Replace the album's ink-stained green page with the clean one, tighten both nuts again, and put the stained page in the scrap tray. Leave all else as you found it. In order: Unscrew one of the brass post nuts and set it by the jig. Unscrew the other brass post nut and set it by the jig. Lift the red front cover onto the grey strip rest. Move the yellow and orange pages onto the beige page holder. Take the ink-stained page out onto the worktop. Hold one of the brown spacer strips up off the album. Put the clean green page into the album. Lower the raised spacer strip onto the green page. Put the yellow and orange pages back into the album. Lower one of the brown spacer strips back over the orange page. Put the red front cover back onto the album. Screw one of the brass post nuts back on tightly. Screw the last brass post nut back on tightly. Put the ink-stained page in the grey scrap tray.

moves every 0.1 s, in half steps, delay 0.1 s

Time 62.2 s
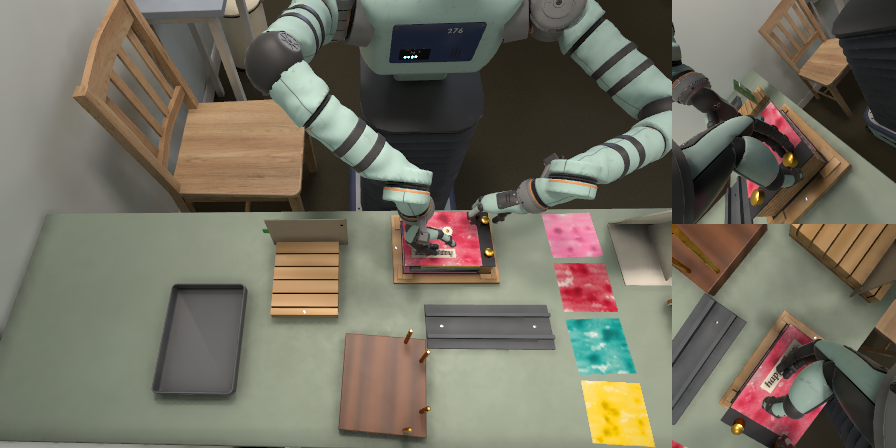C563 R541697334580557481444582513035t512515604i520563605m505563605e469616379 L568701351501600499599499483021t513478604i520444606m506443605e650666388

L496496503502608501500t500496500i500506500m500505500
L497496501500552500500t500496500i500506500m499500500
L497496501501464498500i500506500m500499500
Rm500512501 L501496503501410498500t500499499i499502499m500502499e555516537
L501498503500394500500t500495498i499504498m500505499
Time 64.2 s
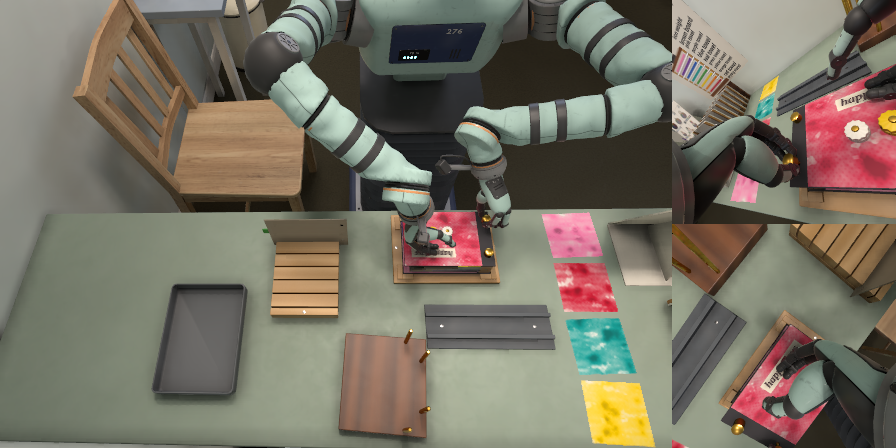C563 R541697334580557481445582513035t512515604i520563605m505563605e469616378 L567700351500600500446500584009t512472604i521451605m505449605e625633373

Rm501511501 Lt501491497i499505498m500504498e498502499
Lt501493498i499504499
hold
Lm500503499
L499490502
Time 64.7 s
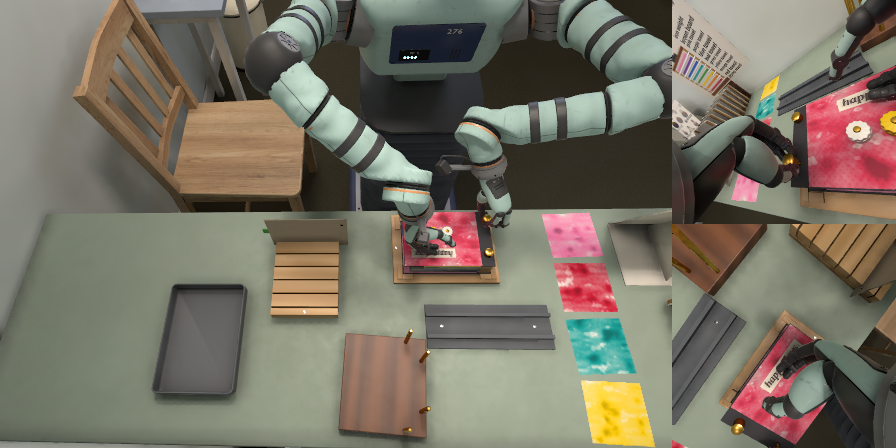C563 R541697334580557481444582513035t512515604i520563605m506563605e469616378 L567700351500600500446500584010t512473604i521451606m505448605e624631373

L499480502
L511476501500510500500
L526478502500528500500
Rm500512501 L547488504502550501500
L566500507502570501500t501492498m500504498
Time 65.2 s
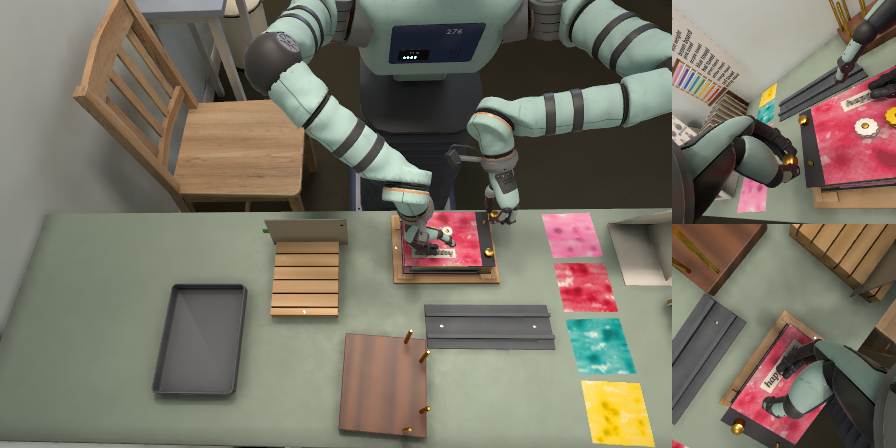C563 R541697334580557481445582513035t512515604i520563605m506563605e469616378 L571695352500600500460500591010t512473604i521451606m505448605e630630375

L575508507500580500500t502491497i498505498m500505498
L572510508498578499500t502489497i498506498
L555514506497566501500m500505498
L537520503499552502500
L520532501500542500500t501490497
